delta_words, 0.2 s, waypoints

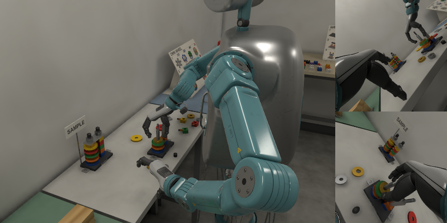R -44 621 1062, -1 100 -1, -100 -1 4, 48, tips 15 15 125, 21 78 125, 4 78 125. L -57 628 782, -41 77 49, 49 64 -59, 96, tips 15 12 123, 21 -106 124, 4 -106 125. Base. Camera 710, 0 44 90, 100 0 0

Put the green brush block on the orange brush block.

R left 1 up 30 away 1 close 1t500499500i500500500m500501500 B500500500
